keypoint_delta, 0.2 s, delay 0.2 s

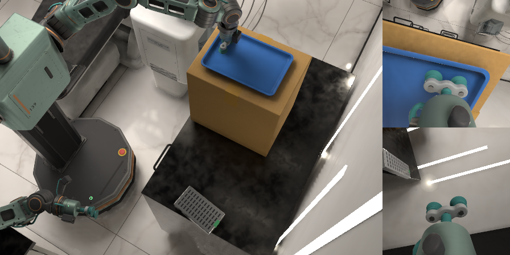R -366 1309 306, 98 0 -21, -1 -100 -1, 40. L 78 1204 877, -1 100 0, 51 0 86, 0. Camera 1587, -4 91 42, 100 4 0

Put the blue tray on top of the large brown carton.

R500500500 L499506500503500499503500499
